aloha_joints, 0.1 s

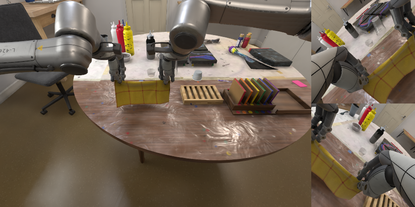R joints 101 47 -73 102 -105 76 -114, 585 9 122, 0 0 -100, 97 26 0, 0, tips 18 47 132, 28 58 135, 6 58 134, -11 55 132. L joints 79 71 -59 136 67 -84 77, 573 183 122, 0 0 -100, -99 11 0, 0, tips 19 -51 132, 25 -63 137, 5 -58 135, -11 -53 131. Torso joints 456. Base. Head 5 42. Camera 138 8 411, 74 6 -67, 9 -100 0
[1.373, 1.242, -1.031, 2.370, 1.176, -1.463, 1.344, 0.00, 0.019, -0.051, 0.132, 0.025, -0.063, 0.137, 0.005, -0.058, 0.135, -0.011, -0.053, 0.131, 1.760, 0.814, -1.270, 1.784, -1.834, 1.329, -1.992, 0.00, 0.018, 0.047, 0.132, 0.028, 0.058, 0.135, 0.006, 0.058, 0.134, -0.011, 0.055, 0.132, 0.456, 0.000, 0.000, 0.000, 0.087, 0.732]

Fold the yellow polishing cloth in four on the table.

[1.373, 1.242, -1.031, 2.370, 1.175, -1.463, 1.344, 0.00, 0.022, -0.077, 0.118, 0.021, -0.039, 0.126, 0.006, -0.048, 0.131, -0.011, -0.053, 0.131, 1.759, 0.815, -1.269, 1.784, -1.834, 1.329, -1.993, 0.00, 0.021, 0.075, 0.117, 0.022, 0.042, 0.127, 0.006, 0.051, 0.130, -0.011, 0.055, 0.132, 0.456, 0.000, 0.000, 0.000, 0.088, 0.732]
